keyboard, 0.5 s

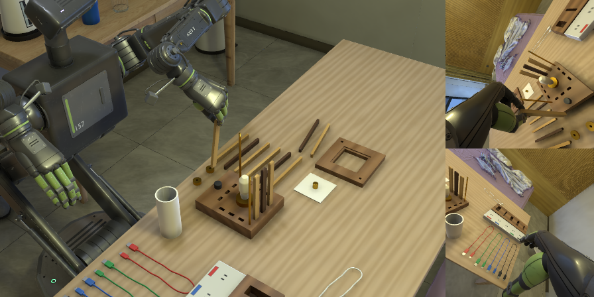R -378 821 879, 0 100 0, 80 0 -60, 96, tips 15 -12 123, 21 106 124, 4 106 125, -13 107 122, -28 104 102. L -41 889 1189, 23 92 32, -82 0 58, 0, tips 15 -38 124, 18 -55 125, 6 -45 63, -10 -42 56, -22 -42 51. Base. Camera 1128, -2 64 77, 100 3 0

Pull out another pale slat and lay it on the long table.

R> d1 L> d66 f7 w80 k7 q2 j4
